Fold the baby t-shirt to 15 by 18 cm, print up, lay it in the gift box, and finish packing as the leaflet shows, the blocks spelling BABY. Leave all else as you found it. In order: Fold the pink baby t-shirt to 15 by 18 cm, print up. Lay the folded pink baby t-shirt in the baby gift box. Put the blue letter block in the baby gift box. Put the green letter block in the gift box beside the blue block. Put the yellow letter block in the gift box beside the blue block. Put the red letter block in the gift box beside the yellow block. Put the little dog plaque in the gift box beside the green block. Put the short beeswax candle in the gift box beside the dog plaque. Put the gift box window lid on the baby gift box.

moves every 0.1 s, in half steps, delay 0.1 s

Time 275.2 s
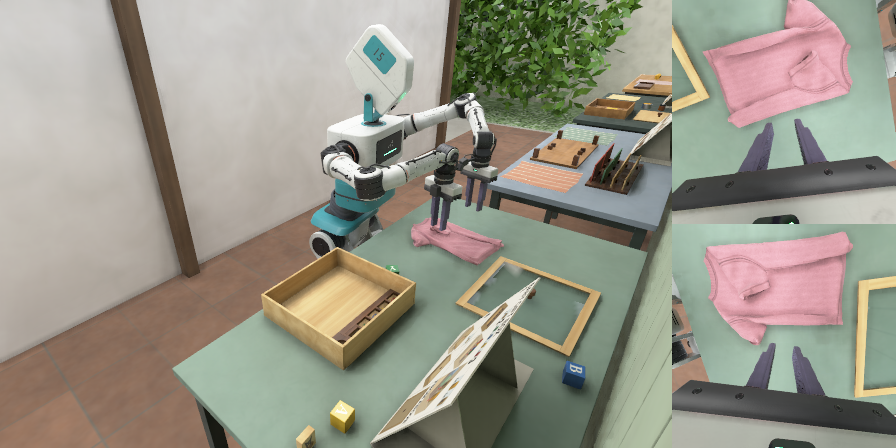C529 R589674553501600501557500418032e522614518 L628673594500600500437500578040e634590666

R514498477498468499500 L464500511500470500500
R514498477498468499500e500496500 L464500511500470500500
R516500477500470500500e500496500 L465500513499470502500
R516500477500470500500 L465498513501470502500
R514500477498468499500 L464496511502470501500
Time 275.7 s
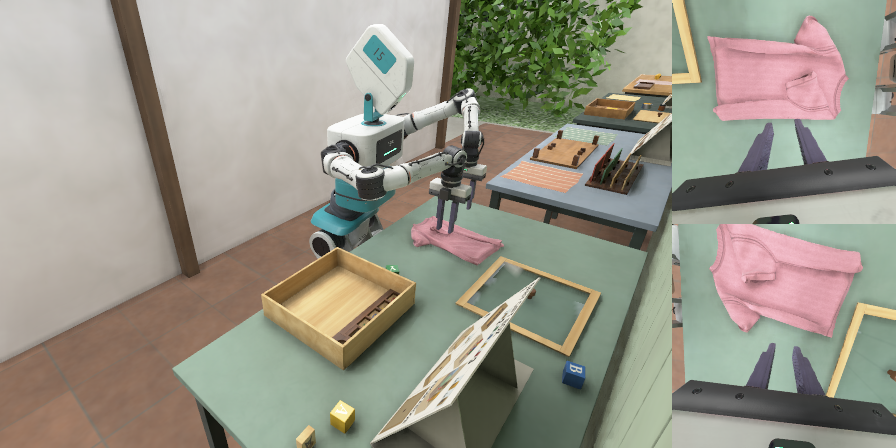C529 R594674547501600501579500439032e524613519 L618673597500600499417500555040e633586667

R514498477498468499500 L462498510500470500500e486478498
R516498477500468500500 L466498512500470500500
R516498477501470498500 L468500512499470502500
R513500481501476498500 L473500507499476502500
R508500486500482500500 L480500505500482500500
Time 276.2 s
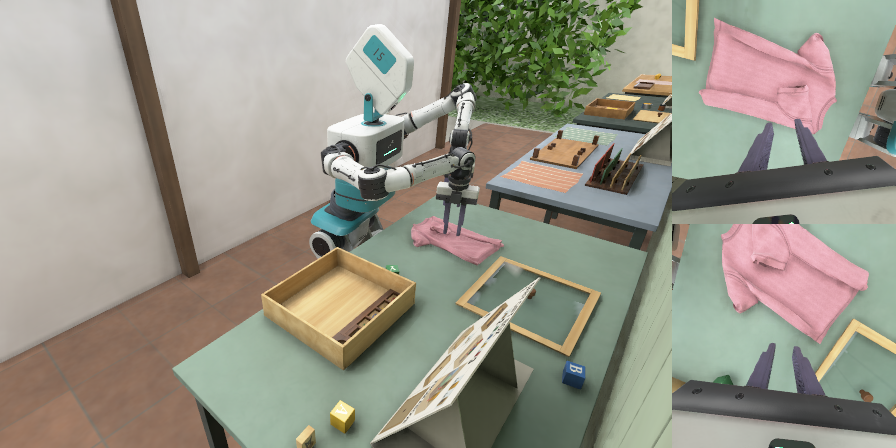C529 R598673541501600501594500466032e525614519 L607673600500600499404500529040e630581667

L489500503
R502498499
hold
hold
hold
